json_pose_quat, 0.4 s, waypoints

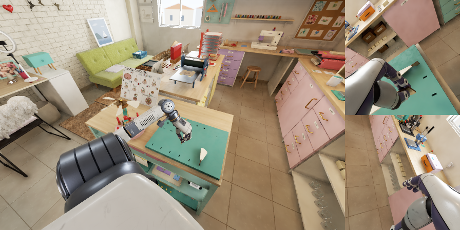R 514 -137 422, 0 0 -100, 96 -29 0, 96, tips 15 -12 123, 21 106 124, 4 106 125, -13 107 122, -28 104 102. L 421 362 145, -2 -2 -100, -46 89 -1, 0, tips 15 -39 124, 23 -52 126, 7 -53 125, -10 -41 58, -21 -40 53. Head 51 42. Camera 103 65 721, 47 58 -67, 77 -63 0
{"right": {"position": [0.514, -0.137, 0.422], "rotation": [0.000, 0.805, 0.594, 0.001], "gripper": 0.096, "thumb": [0.015, -0.012, 0.123], "index": [0.021, 0.106, 0.124], "middle": [0.004, 0.106, 0.125], "ring": [-0.013, 0.107, 0.122], "little": [-0.028, 0.104, 0.102]}, "left": {"position": [0.421, 0.362, 0.145], "rotation": [0.010, 0.238, -0.971, 0.010], "gripper": 0.000, "thumb": [0.015, -0.039, 0.124], "index": [0.023, -0.052, 0.126], "middle": [0.007, -0.053, 0.125], "ring": [-0.010, -0.041, 0.058], "little": [-0.021, -0.040, 0.053]}, "head": [0.886, 0.733]}

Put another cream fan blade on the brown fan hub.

{"right": {"position": [0.514, -0.137, 0.423]}, "left": {"position": [0.412, 0.464, 0.218], "rotation": [0.000, 0.323, -0.946, 0.014], "thumb": [0.017, -0.058, 0.116], "index": [0.021, -0.041, 0.122], "middle": [0.005, -0.043, 0.120], "ring": [-0.010, -0.042, 0.056], "little": [-0.021, -0.041, 0.052]}}
